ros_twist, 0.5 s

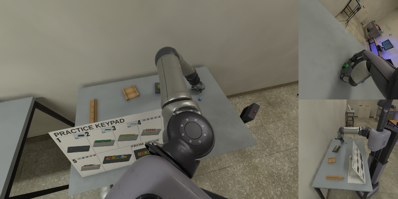R 145 -629 -2, 0 0 -100, -83 -55 0, 6, tips 15 25 90, 15 51 91, 5 37 59, -8 34 52. Base. Head -50 60. Camera 94 -54 675, 33 -38 -86, -76 -65 0

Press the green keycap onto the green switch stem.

twist: {linear: {x: 0.000, y: -0.002, z: 0.018}, angular: {x: 0.00, y: 0.00, z: 0.00}}
gripper: {position: 0.000}
thumb: {thumb_x: 0.000, thumb_y: 0.000, thumb_z: 0.000}
index: {index_x: 0.000, index_y: 0.000, index_z: 0.000}
middle: {middle_x: 0.000, middle_y: 0.000, middle_z: -0.006}
ring: {ring_x: 0.000, ring_y: 0.000, ring_z: -0.007}
cmd_vel: {linear: {x: 0.000, y: 0.000}, angular: {z: 0.000}}
head: {pan: 0.00, tilt: 0.00}
